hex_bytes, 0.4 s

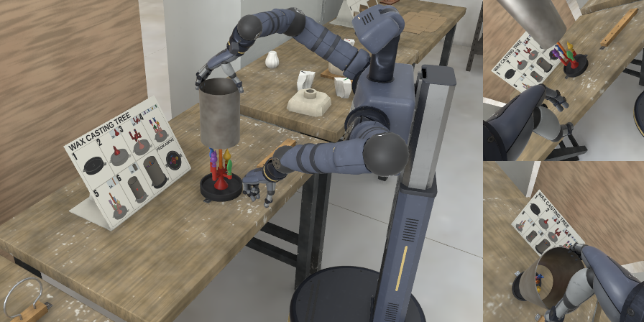R -63 702 1520, 7 100 -1, -96 7 29, 96, tips 15 -20 119, 21 118 115, 4 118 120, -12 114 118, -28 110 98. L 61 925 1247, 0 100 0, 66 0 -75, 30, tips 15 -24 124, 24 -69 126, 6 -70 125, -10 -41 66, -21 -39 60. Base. Camera 1887, 0 54 84, 100 0 0

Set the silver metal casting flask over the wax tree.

8038158B7800800800000800800800800800800800800800800800800800800800800800800800800800AF1800800800800800800800800800800800800800800800800800800
